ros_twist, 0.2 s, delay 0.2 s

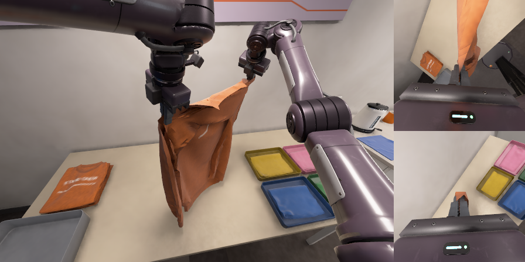R 765 -367 644, 52 -27 -81, -71 -66 -23, 3. L 477 8 647, 22 16 -96, -80 -54 -27, 3. Base. Head -8 38. Camera 141 -31 861, 78 -10 -62, -14 -99 -1

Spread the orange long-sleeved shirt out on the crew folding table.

right_twist: {linear: {x: -0.002, y: -0.006, z: 0.001}, angular: {x: 0.02, y: 0.00, z: -0.03}}
right_gripper: {position: 0.004}
left_twist: {linear: {x: -0.001, y: -0.003, z: -0.001}, angular: {x: -0.02, y: -0.02, z: 0.04}}
left_gripper: {position: 0.001}
cmd_vel: {linear: {x: 0.000, y: 0.000}, angular: {z: 0.00}}
head: {pan: 0.00, tilt: 0.00}
